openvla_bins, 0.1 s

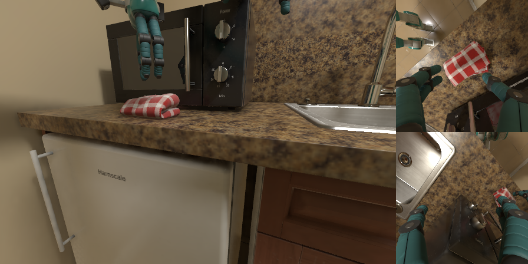R 127 -272 316, 0 97 26, -92 10 -38, 126, tips 0 -75 146, 12 74 147, -12 74 147. L -109 -130 334, 0 97 25, -46 -22 86, 76, tips 0 47 145, 12 -46 147, -12 -45 147. Camera 968, 0 -97 -26

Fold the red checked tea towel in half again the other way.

128 128 128 128 128 128 255 128 128 128 128 128 128 128 128 128 126 127 128 128 105 122 154 128 128 128 128 128 128 128 128 128
